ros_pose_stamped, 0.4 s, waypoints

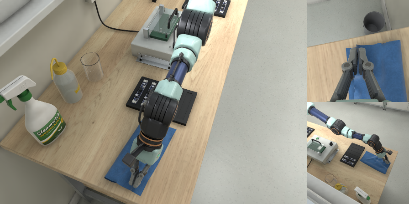R 666 -351 41, 48 -35 -80, -59 -81 0, 2. Base. Camera 875 -313 703, -59 4 -81, 9 100 -1
pose: {position: {x: 0.6663, y: -0.3515, z: 0.0406}, orientation: {x: 0.903, y: -0.293, z: 0.298, w: 0.097}}
gripper: {position: 0.0018}
base: {forward: 0.0000, left: 0.0000, turn_left: 0.000}

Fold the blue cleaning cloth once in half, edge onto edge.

pose: {position: {x: 0.6763, y: -0.3363, z: 0.0305}, orientation: {x: 0.902, y: -0.296, z: 0.299, w: 0.099}}
gripper: {position: 0.0046}
base: {forward: 0.0001, left: 0.0002, turn_left: 0.000}
